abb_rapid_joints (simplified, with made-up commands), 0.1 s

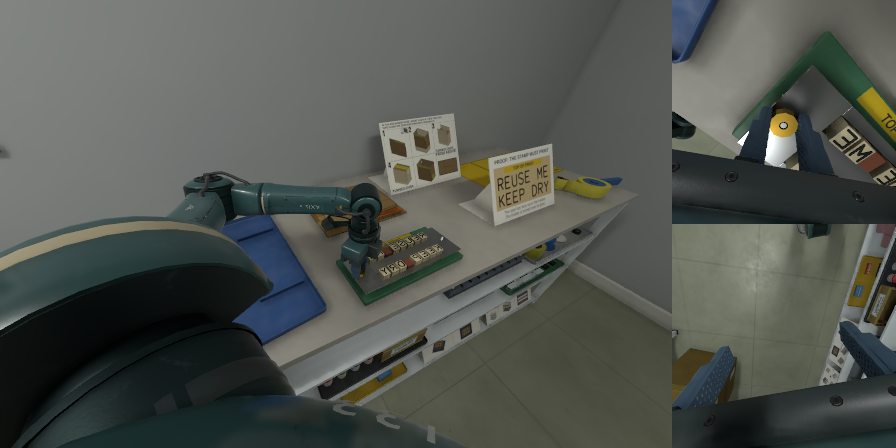R joints -4 110 28 125 -60 96 -137, 306 -329 1148, 0 0 -100, 0 100 0, 110. L joints 62 62 -71 112 -104 89 149, 413 287 914, 1 0 -100, 98 20 1, 26. Torso joints 427. Base. Head 44 38. Camera 92 60 1368, 57 55 -61, 70 -72 0
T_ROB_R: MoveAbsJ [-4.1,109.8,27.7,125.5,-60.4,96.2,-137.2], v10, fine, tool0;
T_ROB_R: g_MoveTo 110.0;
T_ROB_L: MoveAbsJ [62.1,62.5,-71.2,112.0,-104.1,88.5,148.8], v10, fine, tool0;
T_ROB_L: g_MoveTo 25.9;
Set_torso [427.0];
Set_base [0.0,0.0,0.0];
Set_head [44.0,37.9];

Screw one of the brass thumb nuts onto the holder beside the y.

T_ROB_L: MoveAbsJ [62.0,62.5,-71.2,112.0,-104.1,88.6,149.9], v10, fine, tool0;
T_ROB_L: g_MoveTo 12.9;
Set_base [0.1,-0.2,0.0];
Set_head [43.9,37.9];
